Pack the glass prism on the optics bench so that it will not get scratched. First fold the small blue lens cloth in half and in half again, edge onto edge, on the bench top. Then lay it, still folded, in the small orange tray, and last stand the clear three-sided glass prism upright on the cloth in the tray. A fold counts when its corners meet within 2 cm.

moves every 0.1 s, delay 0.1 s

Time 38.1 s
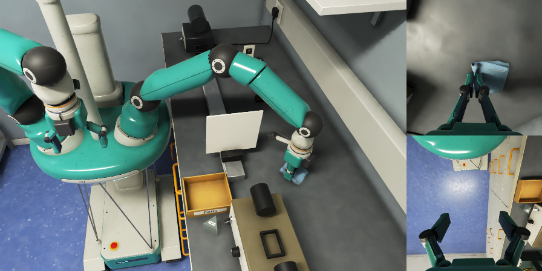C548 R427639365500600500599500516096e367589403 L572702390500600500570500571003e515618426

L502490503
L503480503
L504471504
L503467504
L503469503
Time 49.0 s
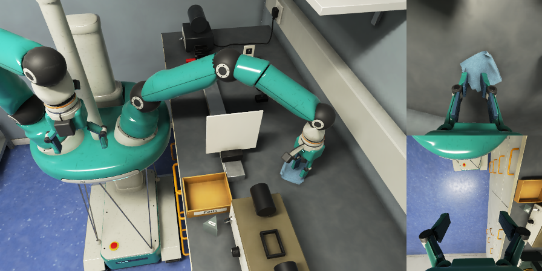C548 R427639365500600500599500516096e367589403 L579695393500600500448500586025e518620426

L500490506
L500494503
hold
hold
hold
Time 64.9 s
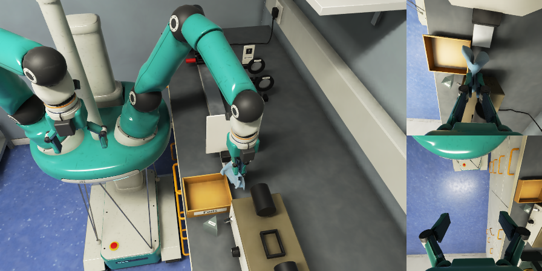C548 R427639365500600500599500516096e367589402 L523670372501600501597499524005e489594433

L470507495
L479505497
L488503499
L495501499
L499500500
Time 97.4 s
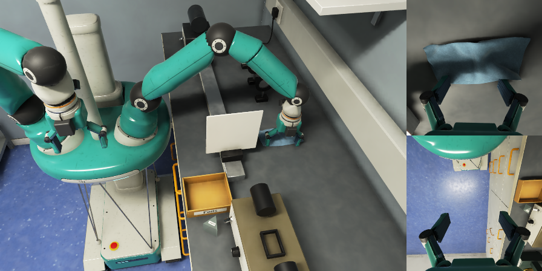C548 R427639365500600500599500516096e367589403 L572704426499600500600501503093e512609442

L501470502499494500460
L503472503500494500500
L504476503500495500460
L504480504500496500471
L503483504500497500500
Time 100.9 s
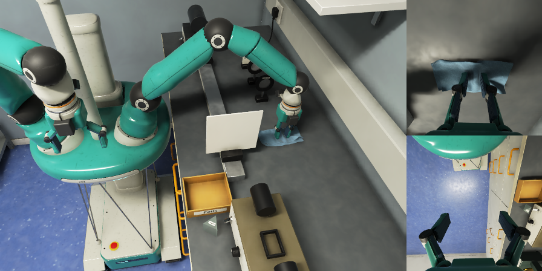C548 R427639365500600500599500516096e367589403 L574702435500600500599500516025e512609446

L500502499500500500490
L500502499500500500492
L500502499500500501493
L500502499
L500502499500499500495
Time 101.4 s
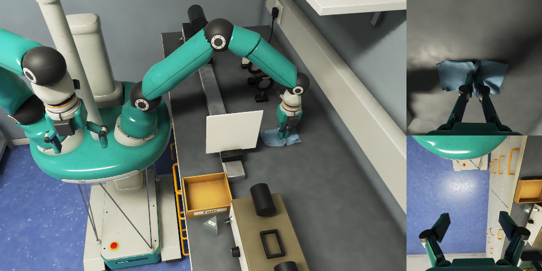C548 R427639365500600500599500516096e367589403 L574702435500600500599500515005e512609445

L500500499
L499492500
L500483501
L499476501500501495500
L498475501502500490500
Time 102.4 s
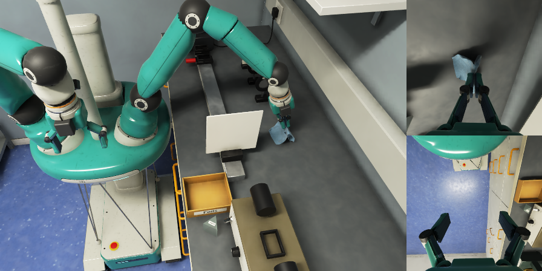C548 R427639365500600500599500516096e367589403 L573687435536593506592464515002e495596447

L499488500502500486500
L499493500501500492500
L500496500500500496500
hold
hold
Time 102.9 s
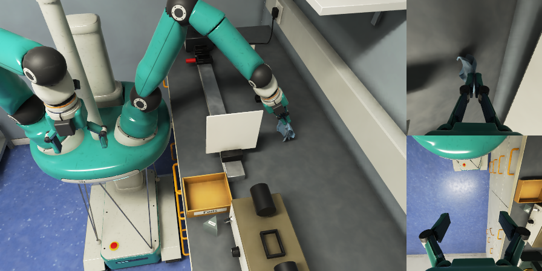C548 R427639365500600500599500516096e367589403 L572682434552585508584447514002e487591449

hold
hold
hold
hold
hold
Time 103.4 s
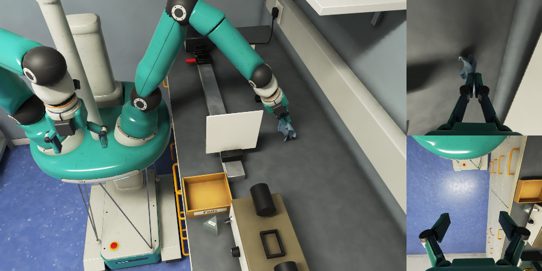C548 R427639365500600500599500516096e367589403 L572682435552585508584447514002e487591449

hold
hold
hold
L495501501501500495500
L490503501502500490500
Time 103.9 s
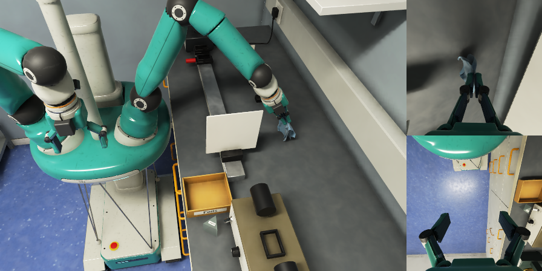C548 R427639365500600500599500516096e367589403 L572682435553585509583447514002e487591449

L485504498502500489500
L480506497501500493500
L475508499500500496500
L472509501500500499500
L471510504499500502500
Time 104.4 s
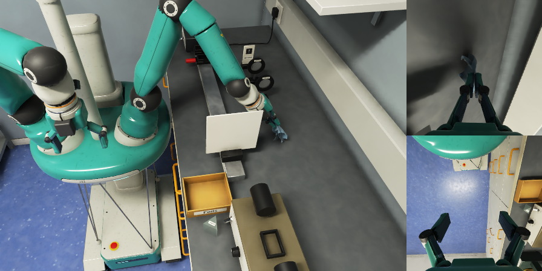C548 R427639365500600500599500516096e367589402 L562686434563577510576436512002e482589450

L472512505499500506500
L474515506499500509500
L476517507498499513500
L479517507498499517500
L485515505497500517500
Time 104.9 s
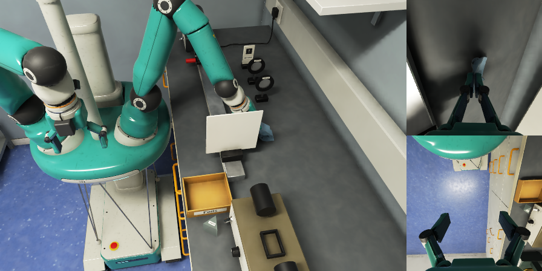C548 R427639365500600500599500516096e367589402 L548694437551586509585449514002e478588452

L489513503497501516500
L491512503498500515500
L492511503498500514512
L494506501498500510500
L497500500499501504520
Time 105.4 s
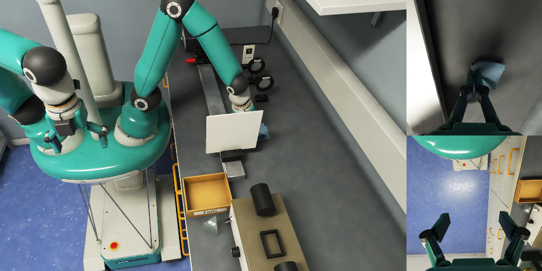C548 R427639365500600500599500516096e367589403 L543701439526597505595474516002e483590450

L498497500
L498497500500500500515
L498492500499499503500
L498486499499500507504
L500481495498500511500
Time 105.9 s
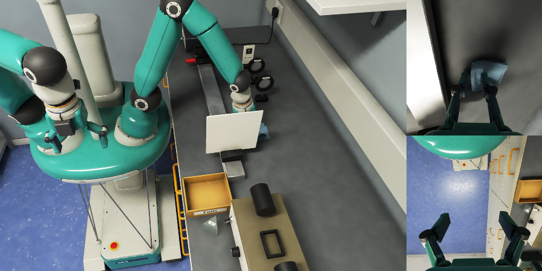C548 R427639365500600500599500516096e367589403 L542699439521598504596478516028e482590451

L502480490498500513503
L505483489498500512500
L505486490498500510500
L504491493499500506500
L502495497499500503500
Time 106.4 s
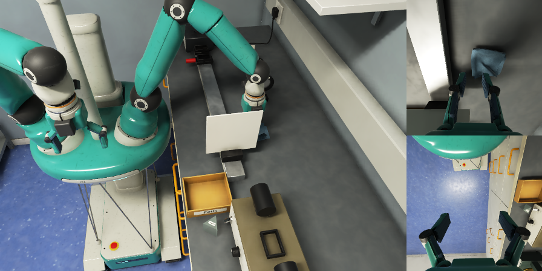C548 R427639365500600500599500516096e367589403 L543690434502600500599498516034e485591450

hold
hold
L500499500
hold
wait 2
L499506506501500499497
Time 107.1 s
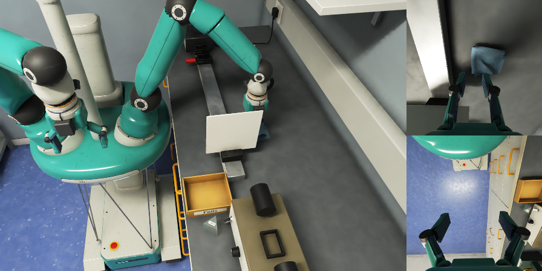C548 R427639365500600500599500516096e367589403 L543690433500600500599500516034e486591450

L499513512501500497496
L500518514500500496500
L500519511500500497500
L500516506501500498500
L500512502
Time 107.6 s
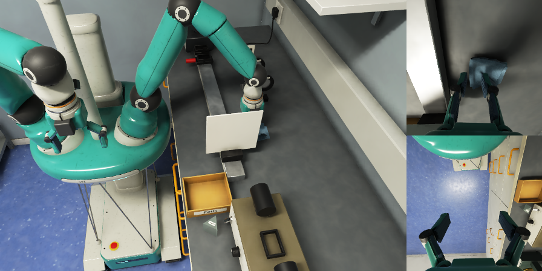C548 R427639365500600500599500516096e367589403 L543698439504600500599496516030e488592450

L500509500
L500507501500500500493
L502504501
L502501501500500500485
L503500501
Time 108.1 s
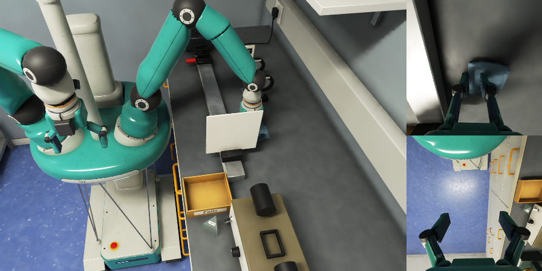C548 R427639365500600500599500516096e367589403 L544702439505600501599495516019e491593449

L503500501500500500492
L504500501
L504500501500500500495
L504500501
L503500501
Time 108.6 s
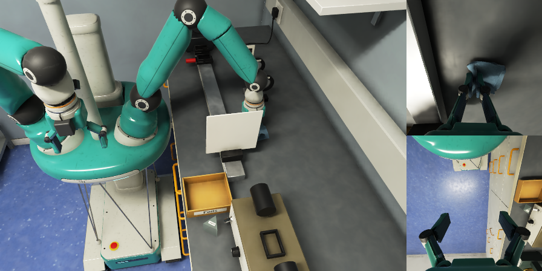C548 R427639365500600500599500516096e367589403 L546702439506600501599494516006e492594449

L502500501
L502499501
L503492500500500501500
L505484500
L506478501499500501500
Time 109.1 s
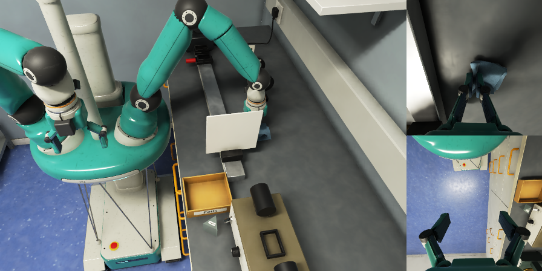C548 R427639365500600500599500516096e367589403 L547699439505600501599495516006e491594449

L508476501499500502500
L511475500
L515475498500500502500
L518477496
L521481494500500502500
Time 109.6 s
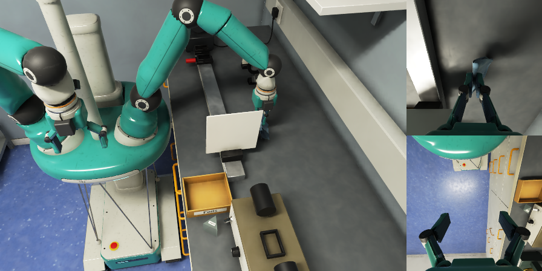C548 R427639365500600500599500516096e367589403 L553688439502600500599498516006e490593450

L519486494
L515491495
L509494497
L505496499
hold
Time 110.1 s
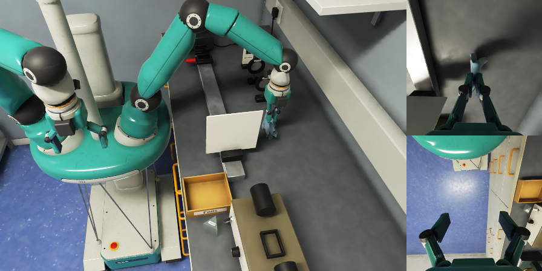C548 R427639365500600500599500516096e367589403 L561682436500600500599500516006e495596448

hold
hold
L500499500
hold
hold
hold
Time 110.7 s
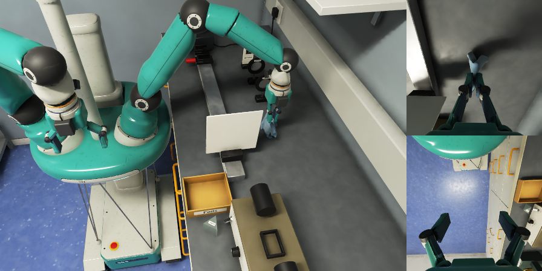C548 R427639365500600500599500516096e367589403 L561682436500600500599499516006e496596448

hold
L504499500501500494500
L508500499502500486500
L511499498503500481500
L512499498503500480500
L512499498503500479500
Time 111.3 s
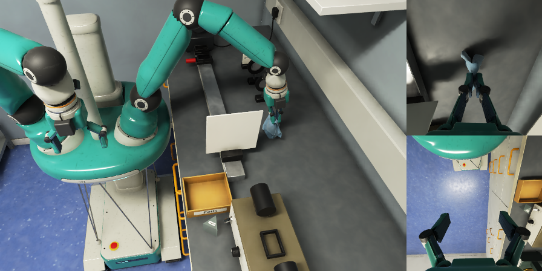C548 R427639365500600500599500516096e367589403 L565683436524597504596476516005e490593449

L512499498504500479500
L510499497503500482500
L508499497502500486500
L505499498501500491500
L503498500500500495500
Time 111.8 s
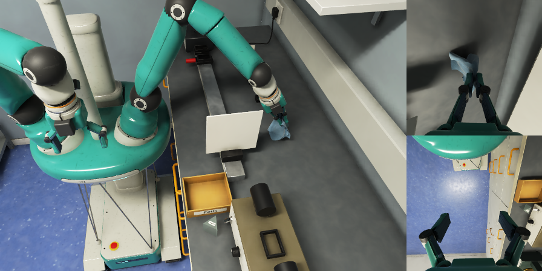C548 R427639365500600500599500516096e367589403 L570683434550586508585450514005e486591449

L501498501500500498500
L500499501
hold
L500499500
hold
L500497501500500501500
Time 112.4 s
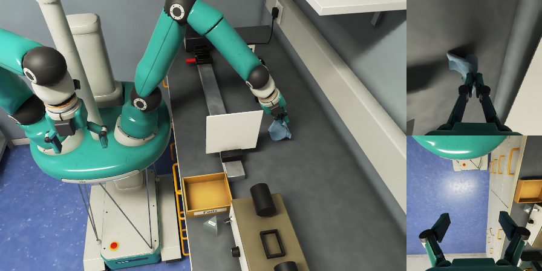C548 R427639365500600500599500516096e367589403 L570683434552585508584447514005e486591449

L502491501500500505500
L504484500499500511500
L504480497498500515500
L505480494497500516500
L507483487497500515500
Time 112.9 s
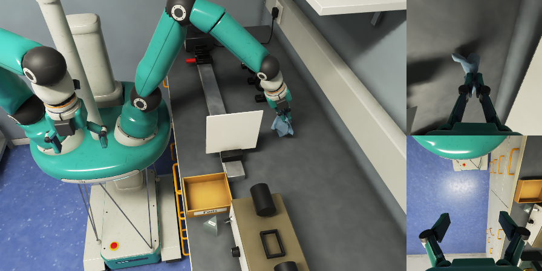C548 R427639365500600500599500516096e367589403 L572677434540591507590459514005e487591449

L509485480497500513500
L512490470498500511500
L515495462498500510500
L516498458499500509500
L516498458498500509500
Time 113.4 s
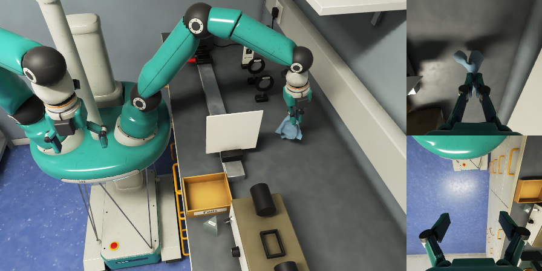C548 R427639365500600500599500516096e367589403 L577671421518598503597482516005e500599443

L516497460498500508500
L515497463498500508500
L513498469499500506500
L510499477499500504500
L506499486499500503500
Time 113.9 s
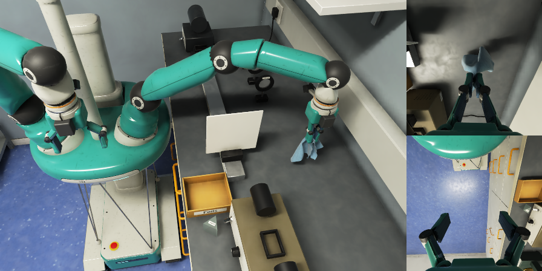C548 R427639365500600500599500516096e366589403 L585670401503600501599497516005e517619428

L502498494
L501499499
hold
hold
hold
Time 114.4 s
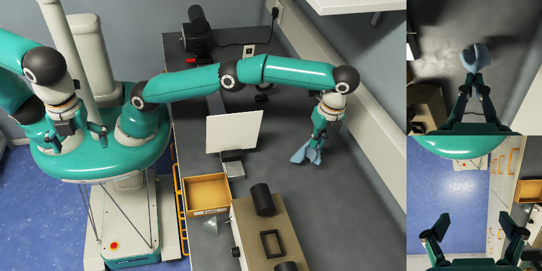C548 R427639365500600500599500516096e367589403 L586670397500600500599500516005e521628423

hold
L500498500
hold
hold
hold
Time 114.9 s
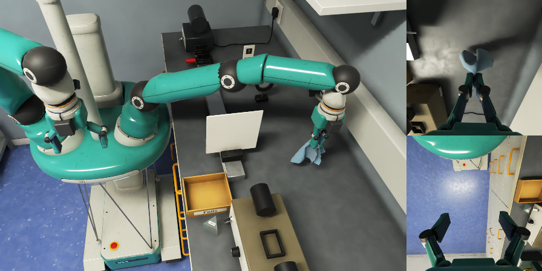C548 R427639365500600500599500516096e367589403 L586670397500600500599500516005e522628423

hold
hold
hold
hold
hold
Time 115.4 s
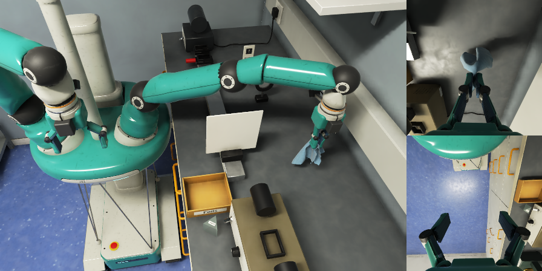C548 R427639365500600500599500516096e367589403 L586670397500600500599500516005e522628423

hold
hold
hold
hold
hold
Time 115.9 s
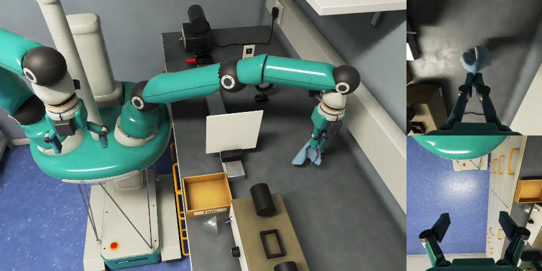C548 R427639365500600500599500516096e367589403 L586670397500600500599500516005e522628423

hold
hold
hold
hold
hold
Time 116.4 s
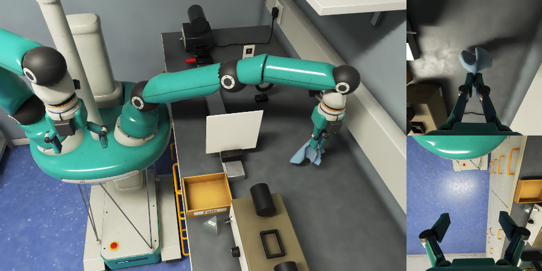C548 R427639365500600500599500516096e367589403 L586670397500600500599500516005e522628423

hold
hold
hold
hold
hold
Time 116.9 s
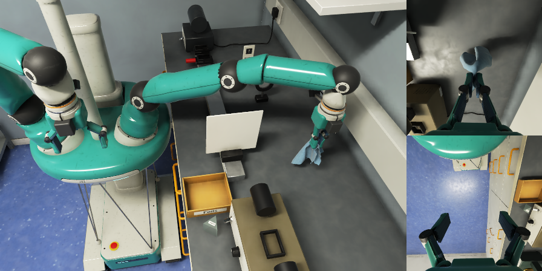C548 R427639365500600500599500516096e367589403 L586670397500600500599500516005e522628423

hold
hold
hold
hold
hold
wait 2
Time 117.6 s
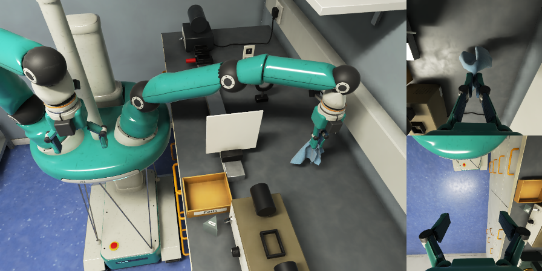C548 R427639365500600500599500516096e367589403 L586670397500600500599500516005e522628423

hold
hold
L501507503
L502515507
L502519511
L501518513
